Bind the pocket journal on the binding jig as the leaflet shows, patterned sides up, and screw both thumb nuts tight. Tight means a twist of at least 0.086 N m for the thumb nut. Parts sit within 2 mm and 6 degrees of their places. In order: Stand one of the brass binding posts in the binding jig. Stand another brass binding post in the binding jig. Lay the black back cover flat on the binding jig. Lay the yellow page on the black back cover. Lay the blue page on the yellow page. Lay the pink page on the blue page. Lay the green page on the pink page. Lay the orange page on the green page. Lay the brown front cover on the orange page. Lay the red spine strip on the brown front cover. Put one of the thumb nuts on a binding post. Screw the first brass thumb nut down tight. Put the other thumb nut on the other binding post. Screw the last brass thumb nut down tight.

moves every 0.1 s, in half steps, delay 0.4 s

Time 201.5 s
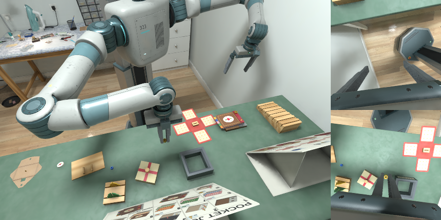C546 R501651350499600500596501528015e419587327 L603653475488597520402493479128e617563544

R632498557498452498500e646496525
R630498559498452498500
R628498563500452498500
R626498567500450498500
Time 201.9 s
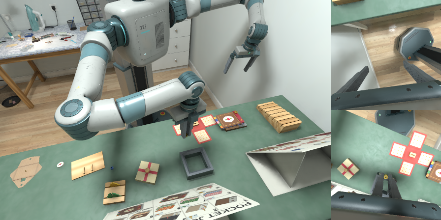C546 R523651357499600500585501552015e444588328 L603653475488597520402492479128e617563544

R624498571500450498500
R622498572500450498500
R620498574500450498500
R618498574500450498500
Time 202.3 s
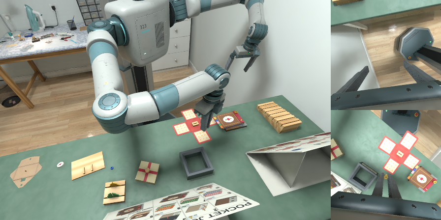C546 R544651367499600500568501574015e466587334 L604653476488597520402492479128e617562543

R616500570500452496500
R614504564500454496500
R612510554500458496500
R608514544500460498500
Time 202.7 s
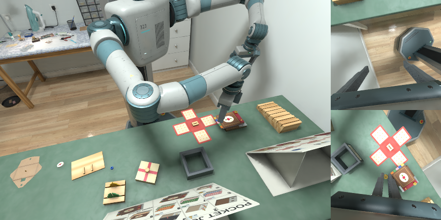C546 R564651378499600500544500590015e487586344 L604653476488597520402492479128e617562544

R592520532498468498500
R572526522498474498500
R544532510
R520534504
